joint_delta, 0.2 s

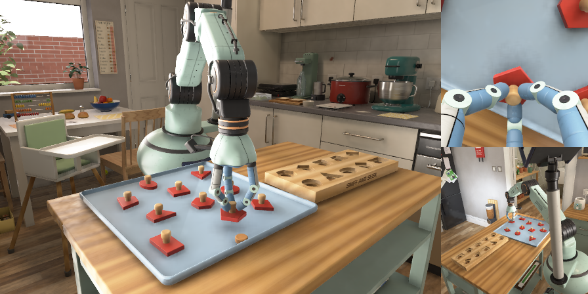R joints 24 45 67 3 61 -119, 564 -250 941, 0 0 -100, -7 100 0, 13, tips 0 -16 146, 11 6 146, -13 8 146. Torso joints 280. Base. Camera 1022 -637 1224, -76 59 -26, 61 79 0

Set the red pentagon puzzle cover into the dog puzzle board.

R486464517497518524487t500510495i487492492m513493493
